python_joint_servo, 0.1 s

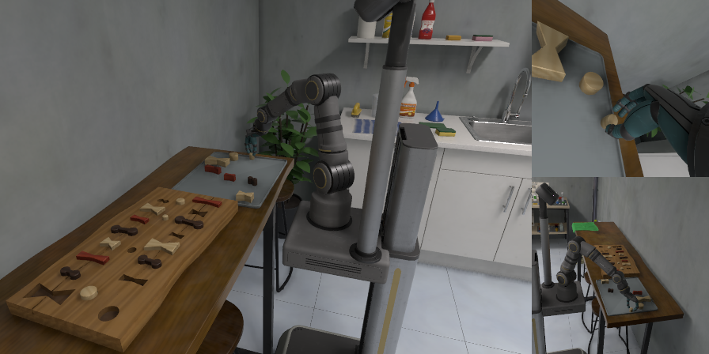R joints 46 11 7 112 -12 21 15, 422 -297 36, 0 0 -100, 71 -71 0, 24, tips 13 21 105, 20 58 106, 5 58 106. Torso joints 591. Base. Camera -4 1012 580, 24 -87 -43, -96 -27 1
arm.servo_j([0.812, 0.191, 0.126, 1.952, -0.212, 0.364, 0.264])
arm.gripper.move(0.024)
arm.move_thumb(0.013, 0.021, 0.105)
arm.move_index(0.020, 0.058, 0.106)
arm.move_middle(0.005, 0.058, 0.106)
torso.move(0.591)
base.move(0.000, 0.000, 0.000)

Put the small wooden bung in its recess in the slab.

arm.servo_j([0.798, 0.199, 0.115, 1.974, -0.234, 0.333, 0.290])
arm.gripper.move(0.020)
arm.move_thumb(0.013, 0.023, 0.105)
arm.move_index(0.020, 0.053, 0.106)
arm.move_middle(0.005, 0.054, 0.106)
